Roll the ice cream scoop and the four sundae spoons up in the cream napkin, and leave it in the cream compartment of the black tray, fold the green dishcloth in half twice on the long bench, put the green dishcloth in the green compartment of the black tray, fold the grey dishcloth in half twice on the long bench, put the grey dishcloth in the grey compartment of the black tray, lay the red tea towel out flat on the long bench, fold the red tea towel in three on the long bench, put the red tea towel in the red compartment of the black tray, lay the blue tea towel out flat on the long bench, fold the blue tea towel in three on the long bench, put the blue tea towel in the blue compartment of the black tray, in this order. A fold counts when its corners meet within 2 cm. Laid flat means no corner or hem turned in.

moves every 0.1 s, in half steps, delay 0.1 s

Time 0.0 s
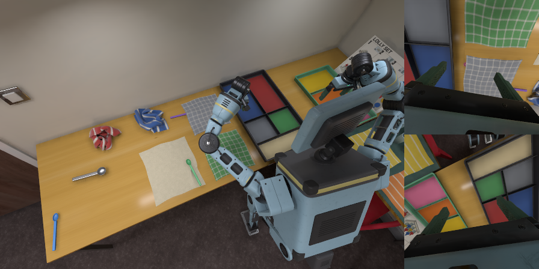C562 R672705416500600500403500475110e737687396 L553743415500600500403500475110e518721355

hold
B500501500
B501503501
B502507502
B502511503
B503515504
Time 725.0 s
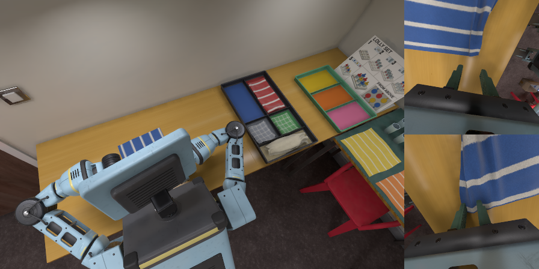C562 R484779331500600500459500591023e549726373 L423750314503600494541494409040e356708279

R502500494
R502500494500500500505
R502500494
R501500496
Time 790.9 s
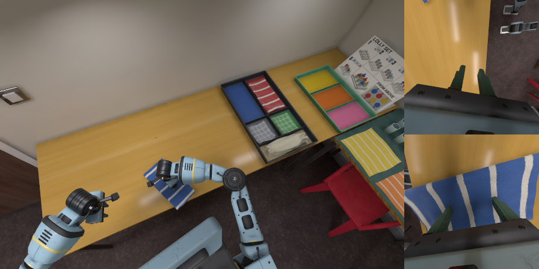C562 R467779323500600500429500571090e543717311 L408738281500600500516500401030e377696212

R515504495500528500500
R514506497501528498500
R514504497501526498500
R514504497500526500500
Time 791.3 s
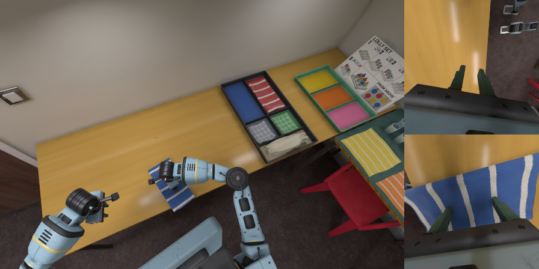C562 R470779322500600500445500583090e546717311 L408738281500600500516500401030e377696212

R512506496500524500500
R510506497498518499500
R508506497498512499500
hold
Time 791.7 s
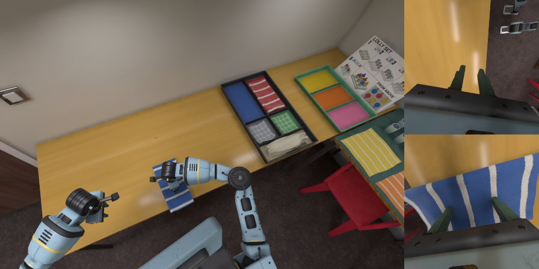C562 R472779322499600500458500591090e548716312 L408738281500600500516500401030e377696212

hold
hold
R503494497501500498500
R504484491501500498494
R507478481503500499500
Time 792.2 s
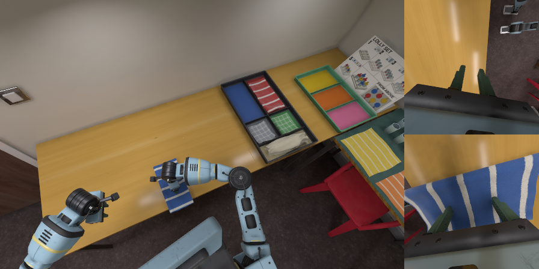C562 R473779321500600500459500591090e549716312 L408738281500600500516500401030e377696212

R512478470504500501492
R519484462507500503491
R521490457507500503492
R521492457507500503492
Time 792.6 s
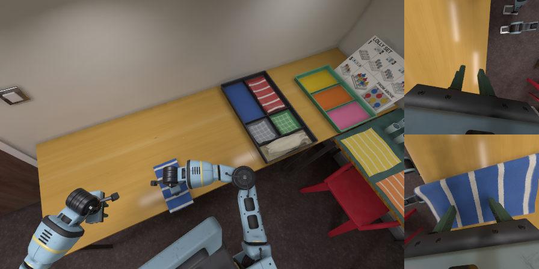C562 R475775315499600504459496591075e553713312 L408738281500600500516500401030e377696212

R519492458507500503491
R519496456509500504500
R517496455511500504500e519478496
R517498457514500508500
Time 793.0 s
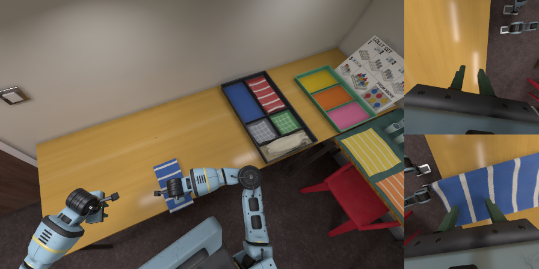C562 R480773306496599510459489591061e558710311 L408738281500600500516500401030e377696212

R516500459518500509500
R516508463521500508500
R514518469521500508500
R510532480522500509500
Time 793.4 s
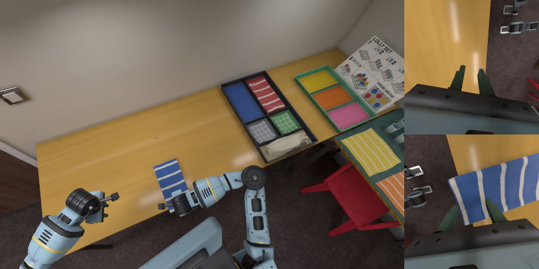C562 R484774297490597523461475588061e560706311 L408738281500600500516500401030e377696212

R505542493522500509500
R496536511524500511500
R489524524527500513500
R488512525524500511500e487506501
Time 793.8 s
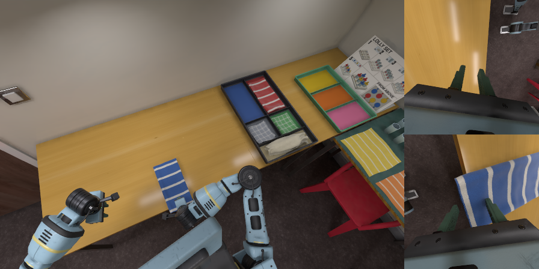C562 R484781296483590540463457582061e557709311 L408738281500600500516500401030e377696212

R489502522517500507503e488496498
R492496514509500504500e494494498
R499490504504500501491e501494498
R500480500502500501492e504490500
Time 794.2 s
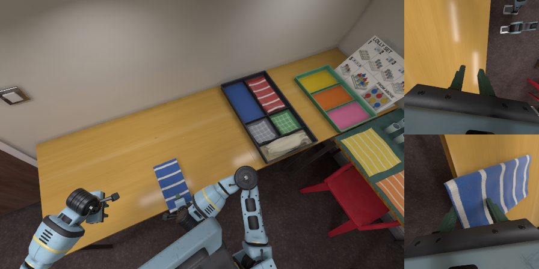C562 R482783300478583551466445576064e555710311 L407739281500600499516499401030e377697212

R501480496500500500492e503488497
R500480496498500499494
R502482494498498499491
R501480496
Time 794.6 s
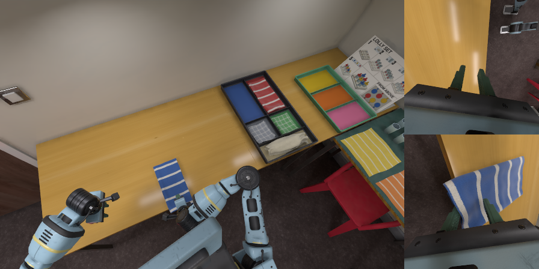C562 R482778299478583551466444576052e556707310 L408739281500600499516499401030e377696212

R503488497500500500500
hold
hold
hold
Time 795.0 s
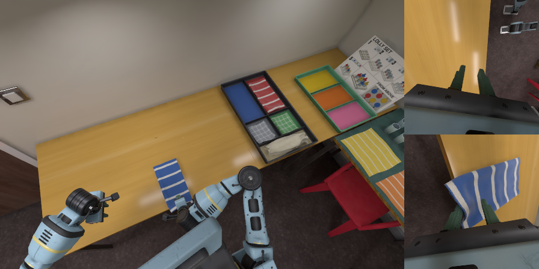C562 R483775299478583551466444576043e557705310 L408738281500600500516500401030e377696212

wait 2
R499500497500500500494
R500502496
R501502496500500500492
R501502496500500500492
R501504496
